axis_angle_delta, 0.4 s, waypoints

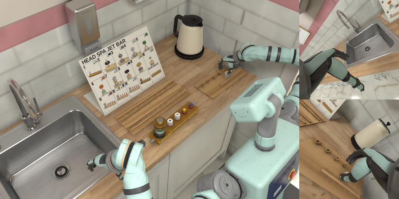R 507 -402 76, 0 1 -100, 100 -9 0, 41, tips 13 13 104, 20 66 105, 5 67 105. L 356 477 272, 0 1 -100, -91 -42 -1, 81, tips 13 10 103, 18 -89 104, 3 -90 105. Base. Camera -89 690 1118, 50 -46 -73, -68 -73 -1

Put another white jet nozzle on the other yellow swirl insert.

right position: 0.4 -4.1 -2.0; rotation: -0.04 0.02 -1.00 3.2; gripper: 4.1; thumb: 0.0 0.0 0.0; index: 0.0 -0.1 0.0; middle: 0.0 0.0 0.0
left position: 0.0 0.0 0.0
base: 0.0 0.0 0.0
